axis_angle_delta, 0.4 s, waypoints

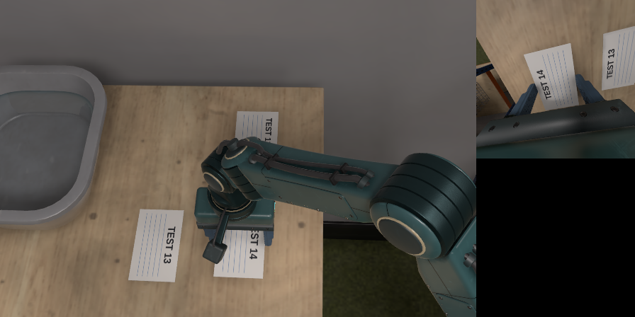R 458 76 48, 0 0 -100, 71 71 0, 75. Camera 101 293 977, 43 -28 -86, -65 -75 -8

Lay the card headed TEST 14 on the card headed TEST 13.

position: 6.9 6.9 0.0; rotation: 0.97 0.15 0.20 0.1; gripper: 7.3
